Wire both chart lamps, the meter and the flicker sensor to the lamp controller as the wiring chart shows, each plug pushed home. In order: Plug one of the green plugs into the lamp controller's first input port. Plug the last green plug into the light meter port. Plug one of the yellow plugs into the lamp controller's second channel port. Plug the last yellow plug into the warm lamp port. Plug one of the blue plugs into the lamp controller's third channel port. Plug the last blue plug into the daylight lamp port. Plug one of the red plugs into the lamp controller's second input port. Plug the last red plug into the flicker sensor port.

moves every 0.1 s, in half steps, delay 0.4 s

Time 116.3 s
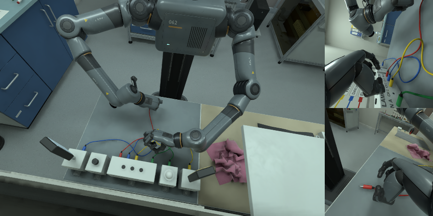C560 R498691366500595532599505487011t517527608i526566609m506544575r487540566e413607400 L496675299441571462576534445011t517473607i526434609m506456575r487460566e606640359

R499528511
R499524504500502500500
R500520500
R500518500
hold
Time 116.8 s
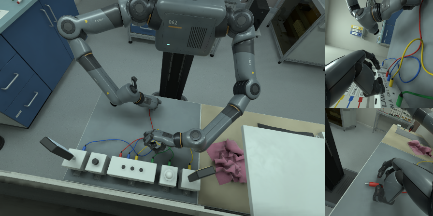C560 R497698370501595531598505482011t517527608i526566609m506544575r487540566e412609403 L496675299441571462576534445011t517473607i526434609m506456575r487460566e606640359

hold
R498510501
hold
Rt500502501i500498501 L499500498
R498506501t500504501i500496501
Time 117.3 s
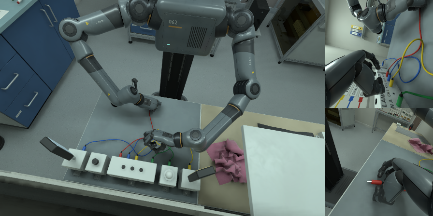C560 R497701371501595531598505481011t518527607i526565608m506544575r487540566e413611403 L496675300441571462576534445011t517473607i526434609m506456575r487460566e606640359

R498504501
Ri500495500
R499504502t499503500i499495500
Ri499495500
Rt499497500i499495500
Ri500495500
Rt500497501i500495500
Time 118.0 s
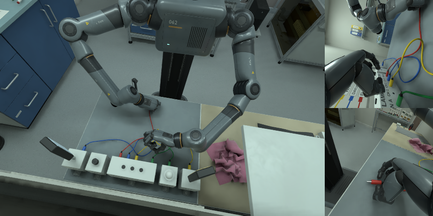C560 R497701371501595531598505481007t518529607i525562609m506544575r487540566e413611403 L496675299441571462576534445011t517473607i526434609m506456575r487460566e606640359

R498500501i500495500
R496494501t500501500i500498499
R496484501t501508497i500494495m500500498r500500498 L498500501
R500476500t502515494i499489492m500500497r500500497
R502470499t501509497i499493496m500500497r500500497
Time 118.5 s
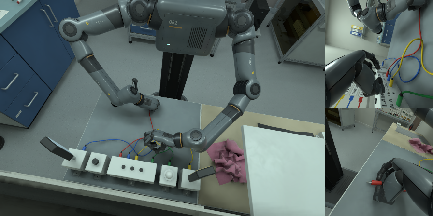C560 R497701371501595531598505481005t517528607i525555609m506544575r487540566e413611403 L497675299441571462576534445011t517473607i526434609m506456575r487460566e606640359

R502468499t501504499i500496498m500500497r500500497
R500478500m500500497r500500497
Rt502504498m500500497r500500497 L500500500
Rt501508497i499492496m500500497r500500497
hold
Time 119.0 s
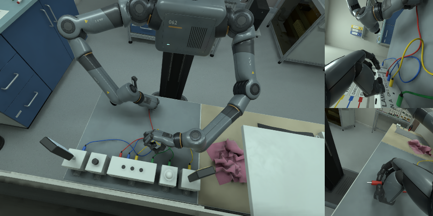C560 R497697371501595531598505481000t517531607i524552608m506544572r487540564e412608404 L496675299441571462576534445011t517473607i526434609m506456575r487460566e606640359

R500500500500496500500t501509497i499491496m500500497r500501498
R494492502496486501500t502510496i499491495m500500497r500501498 L496500501502498499500
R486482502490472503500t503510496m500500497 L490500501
R480474501487456504500i499491494m500501498r500501499 L486500502
R475470499483446505500 L486500502
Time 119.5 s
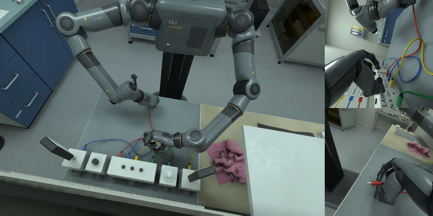C560 R496694371501595531598505481000t516531607i524552609m506544567r487540559e411607404 L496675299441571462576534445011t517473607i526434609m506456575r487460566e606640359

R472470497478442504500t503511496i499490494r500502499 L488500501
R470472498476440504500t503513494i499488492e500472494 L488500503
R472476495476442503500t504515493i499486491 L487500504
R471480491475442501500t504517492i499485489 L487500504502498499500
R468482488477442500500 L486500502
